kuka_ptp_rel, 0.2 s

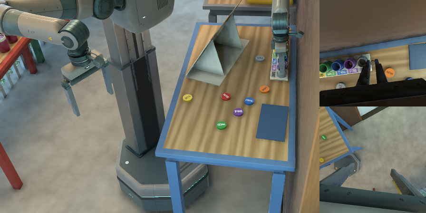R joints 6 110 0 116 111 -87 24, 410 -532 459, 0 0 -100, 0 -100 0, 128. L joints 82 60 -118 108 -115 58 -89, 525 402 86, 10 6 -99, 54 -84 0, 16. Torso joints 880. Base. Camera 1394 -998 1356, -59 44 -67, 67 73 -11

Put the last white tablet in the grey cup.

R: PTP_REL {A1 -0.23, A2 0.04, A3 0.14, A4 -0.11, A5 0.03, A6 0.05, A7 -0.06}
L: PTP_REL {A1 -0.23, A2 2.53, A3 -0.64, A4 0.54, A5 -0.66, A6 -1.01, A7 -1.57}
L: GRIP(0.2)
